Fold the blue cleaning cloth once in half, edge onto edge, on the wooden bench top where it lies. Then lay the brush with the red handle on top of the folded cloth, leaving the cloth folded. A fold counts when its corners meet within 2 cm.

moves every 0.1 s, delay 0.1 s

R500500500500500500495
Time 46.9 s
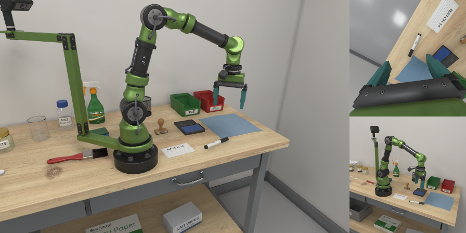C524 R555585467500600500407500538094e484504447

R498502505
R496505513500500500484
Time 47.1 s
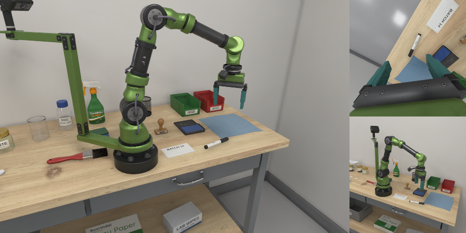C524 R555585467500600500407500538094e484504447

R493509524
R490513534500500500476
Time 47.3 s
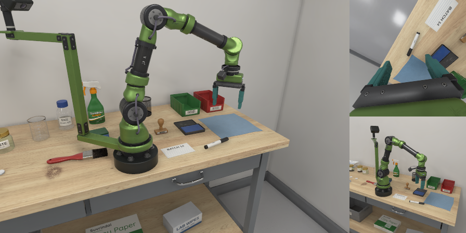C524 R554587471500600500407500538083e484504447

R488516541
R487517544500500500487
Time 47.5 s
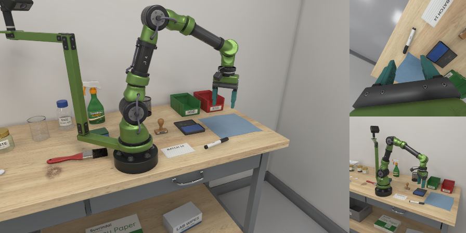C524 R552590479500600500407500538066e485505449

R487517546
R487517546500501500488
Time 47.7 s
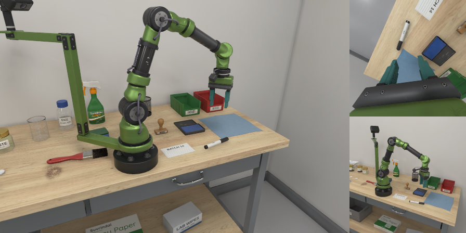C524 R549594488500600500407500538053e486505452

R487518546
R487518546501500500487
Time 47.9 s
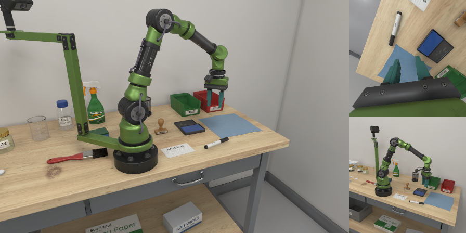C524 R546597498500600499408500539041e489507456

R487519545
R487521544
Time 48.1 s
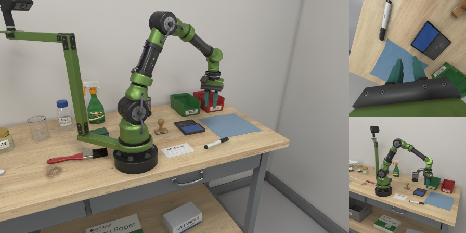C524 R543601508500600500408500539028e491509461

R487524543
R488527542
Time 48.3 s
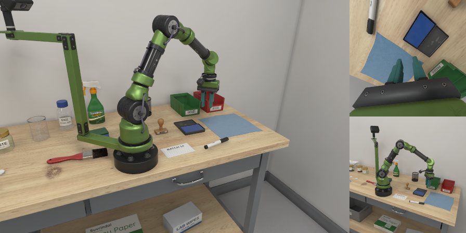C524 R541606517500600500408500538028e493512466

R489528538
R490527534
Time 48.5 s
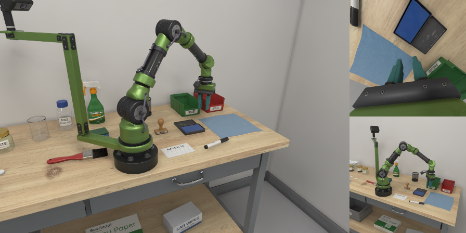C524 R538612526500600500408500538028e496515472

R492522526
R495515518
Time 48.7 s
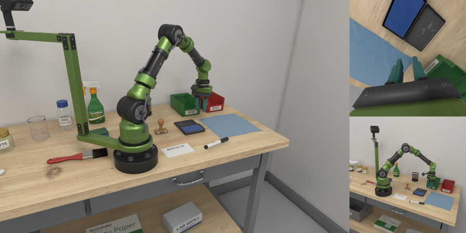C524 R536618533500600500408500538028e497519478

R498508510
hold
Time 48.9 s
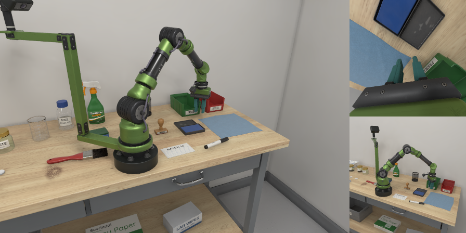C524 R535621536500600500408500538028e498522481

R500500501
R500500500
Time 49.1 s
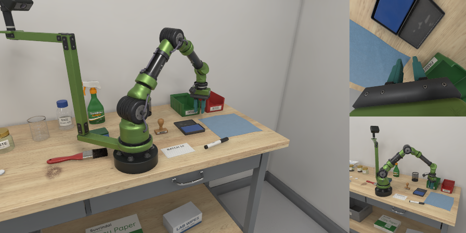C524 R535621537500600500408500538028e498523482

hold
R503506501
R509514502500501500500
R511521503
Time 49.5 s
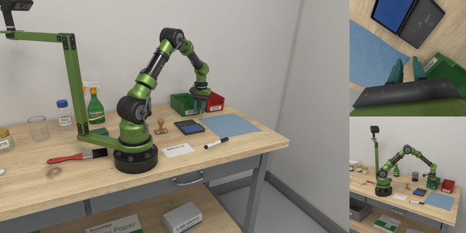C524 R535622537500600500408500538028e499523482

R510525503
R506523502
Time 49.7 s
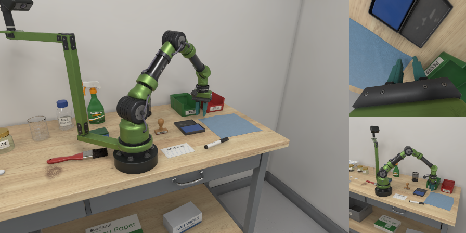C524 R538626538500600500408500539028e501526484

R503516501
R501508501
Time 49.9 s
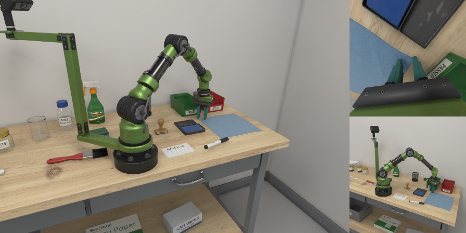C524 R539631538500600500408500539028e503529486

hold
R500502499500500500491
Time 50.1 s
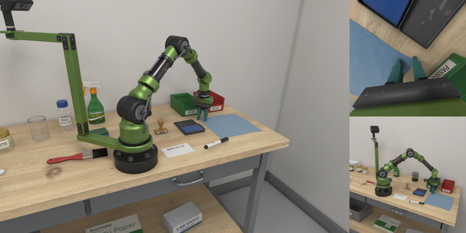C524 R539633538500600500408500539028e503530486

hold
hold
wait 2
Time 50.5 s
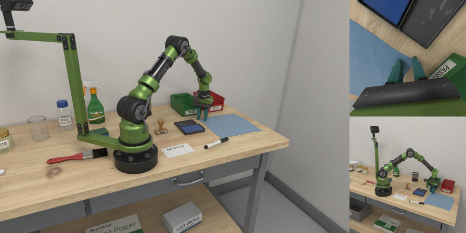C524 R540633538500600500408500539028e503530486

hold
R500502499499500500491
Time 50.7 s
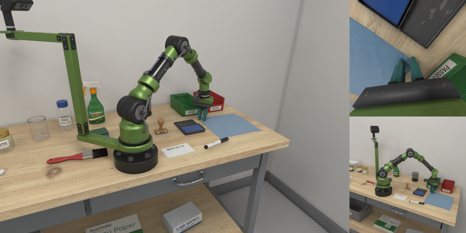C524 R540633538500600500408500539019e504530486

hold
R500502499500500500495
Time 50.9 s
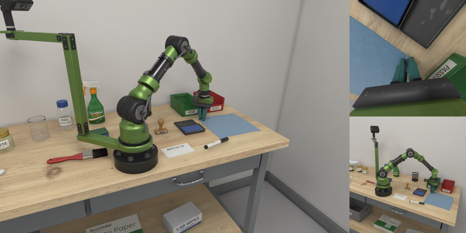C524 R540633538500600500408500539010e503530486

R501502499500500500495
R502502498
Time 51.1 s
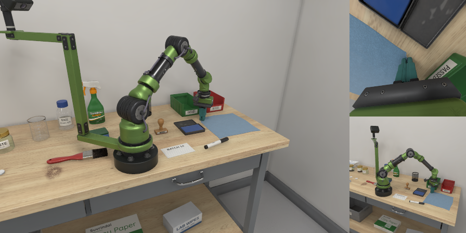C524 R540633538500600500408500539003e503530487

R503502498
R503502497
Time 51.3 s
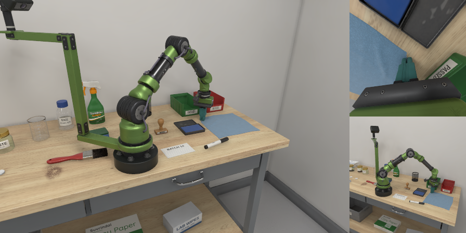C524 R540633538500600500408500539003e504530486

R503502497
R503502498
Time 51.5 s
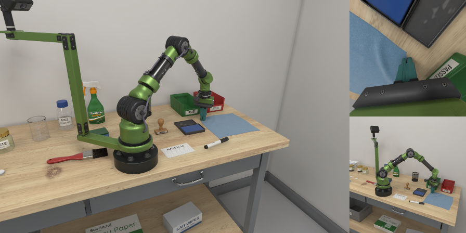C524 R541633538500600500408500539003e504530486

R502502498
R502502498
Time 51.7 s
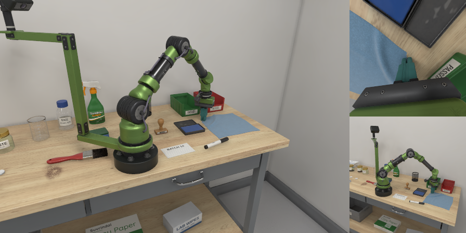C524 R542633538500600500408500539003e504530486

R503498498500501500500
R504491498501504501500
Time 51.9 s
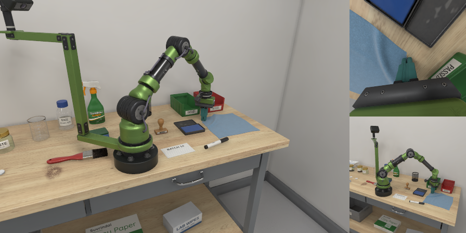C524 R542633538500600500408500539003e504530486

R508483498502509503500
R513478499502513504500
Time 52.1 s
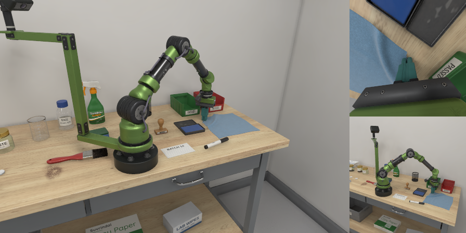C524 R543631537500600501409499542003e505530485

R518477498503516505500
R521480498504517506500
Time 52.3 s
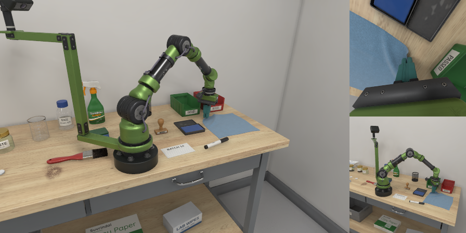C524 R545627537497600502413496550003e505529484

R522484495504517505500
R521489493503518504500
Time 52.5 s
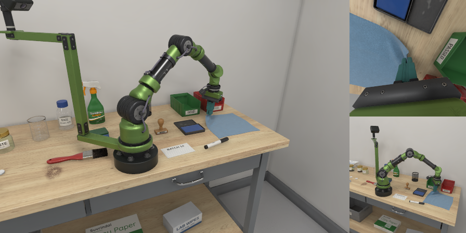C524 R550622536493600506421491560003e507529482

R522492491503518503500
R523494489503518502500
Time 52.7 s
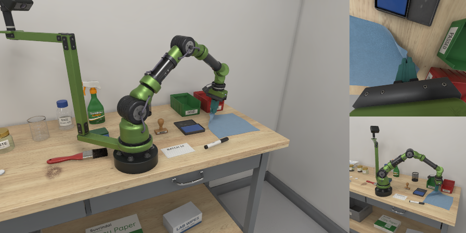C524 R554620535491599509430487570003e509529480

R524494488503518502500
R524495487503518502500
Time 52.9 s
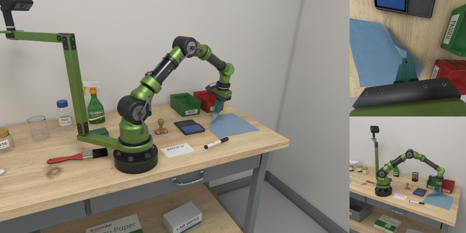C524 R559618533491599513440484578003e511530478

R522497487503518502500
R518499487503518501500
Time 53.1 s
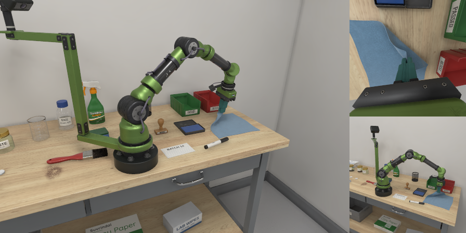C524 R565617530491598516451482585003e513530477

R516499486503518501500
R514499485502518501500
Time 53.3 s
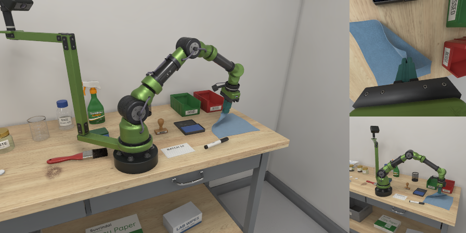C524 R569617527492598519463479591003e514530475

R512499483502518500500
R510499482502518500500
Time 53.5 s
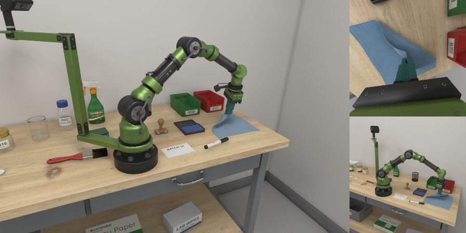C524 R572617524494597522476477594003e514529473

R509499480502518500500
R508500480503518500500
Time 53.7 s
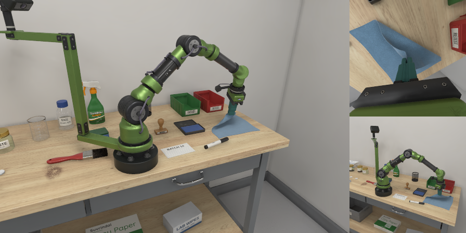C524 R574616520498597524489476596003e514528472

R506500482502515500500
R504500487501511500500
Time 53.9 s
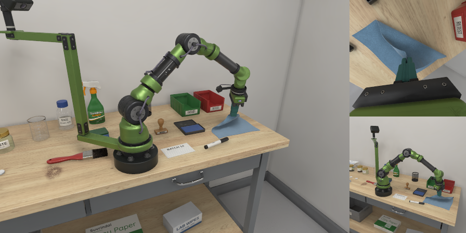C524 R576616516501596526502474596003e513526469

R502500493501506500500
R501500496
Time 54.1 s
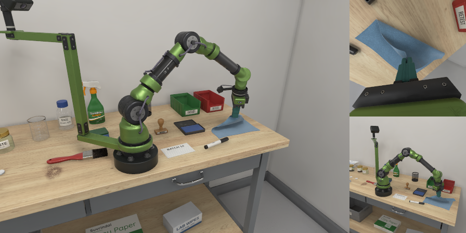C524 R576616513503596527510473596003e512524468

hold
hold
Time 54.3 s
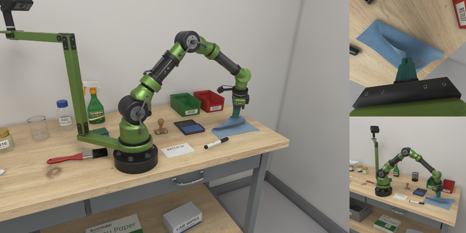C524 R577616512504596527512472595003e512524468

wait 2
R497500493500502500500
R493500485501504500500
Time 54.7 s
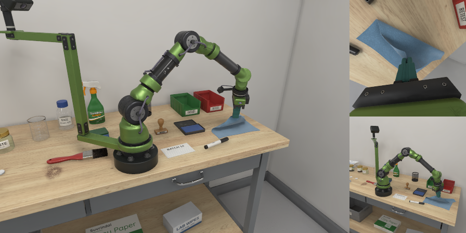C524 R577616512504596527512472595003e512524468

R487500476503506500500
R481501471504507500500
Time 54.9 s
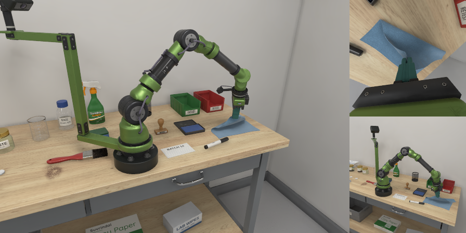C524 R575616509505596528515472595003e511522466

R476504473504507500500
R471508480503506500500
